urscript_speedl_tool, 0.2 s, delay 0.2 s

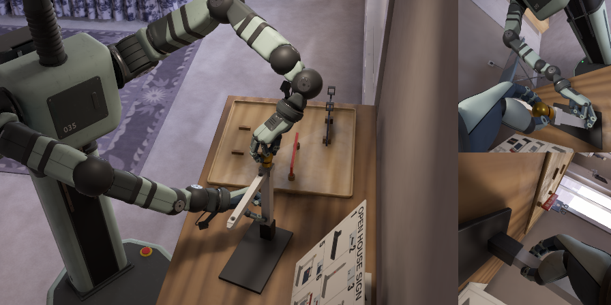R 41 1083 1015, 81 42 -41, 45 0 89, 19, tips 13 23 104, 20 55 106, 5 54 106, -9 36 47. L 45 870 1010, -1 100 0, 89 1 46, 25, tips 14 -20 104, 20 -58 105, 5 -58 105, -8 -34 49. Base. Camera 1918, -3 65 76, 100 5 0

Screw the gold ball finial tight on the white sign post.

speedl(in_tool([0.000, 0.000, 0.000, 0.00, 0.00, 0.00]), a=5) # right
rq_move(243) # right
set_thumb([0.000, 0.000, 0.000]) # right
set_index([0.000, 0.000, 0.000]) # right
set_middle([0.000, 0.000, 0.000]) # right
set_ring([0.000, 0.000, 0.000]) # right
speedl(in_tool([0.002, 0.002, -0.003, 0.01, 0.01, -0.40]), a=5) # left
rq_move(170) # left
set_thumb([0.000, 0.013, 0.003]) # left
set_index([0.000, -0.008, 0.003]) # left
set_middle([0.000, -0.008, 0.003]) # left
set_ring([0.000, 0.000, 0.000]) # left
set_base([0.000, 0.000, 0.00])
